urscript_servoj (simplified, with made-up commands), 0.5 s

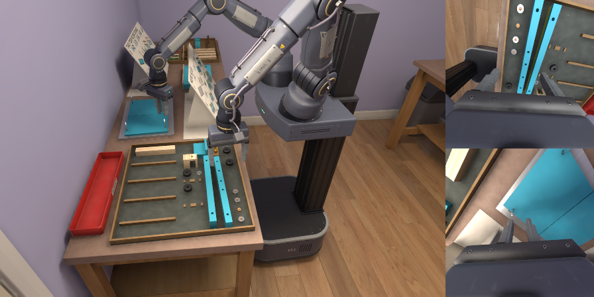R joints -21 66 -9 64 -13 57 -23, 588 -37 89, 0 1 -100, 73 -68 -1, 26. L joints 28 21 4 113 -29 42 -89, 378 371 140, 0 -1 -100, 100 7 0, 90. Torso joints 587. Base. Camera 494 1031 713, -12 -78 -62, -99 15 0
right: servoj([-0.3618, 1.1509, -0.1575, 1.1192, -0.2229, 0.9888, -0.3992])
right: rq_move(195)
left: servoj([0.4952, 0.3622, 0.0773, 1.9639, -0.5128, 0.7386, -1.5569])
left: rq_move(47)
set_torso([0.587])
set_base([0.000, 0.000, 0.0000])

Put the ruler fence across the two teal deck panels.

right: servoj([-0.3629, 1.1509, -0.1580, 1.1197, -0.2234, 0.9889, -0.3983])
left: servoj([0.4964, 0.3616, 0.0775, 1.9645, -0.5119, 0.7378, -1.5584])
set_base([0.001, 0.015, 0.2404])
